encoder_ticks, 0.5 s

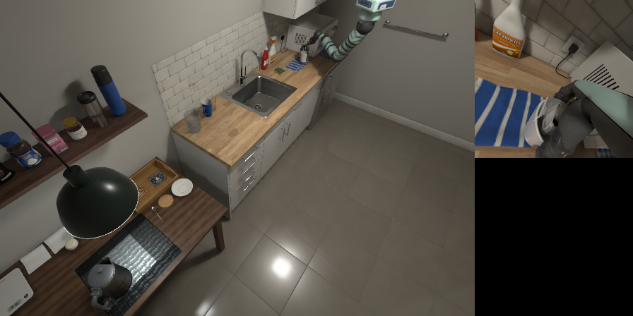R joints 13 26 83 -33 -74 19, 602 -53 281, -6 0 -100, 100 5 -6, 79, tips 14 -3 125, 24 90 126, 5 93 126, -14 87 122, -36 85 110. Torso joints 533. Base. Camera -1176 1582 1397, 58 -28 -77, -44 -90 -1
2197,2344,2995,1670,1206,2263,79,14,-3,125,24,90,126,5,93,126,-14,87,122,-36,85,110,533,0,0,2048

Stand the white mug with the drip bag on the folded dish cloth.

2113,2363,2942,1878,1227,2129,64,15,24,126,23,70,125,5,82,125,-14,82,122,-37,87,109,533,0,0,2048
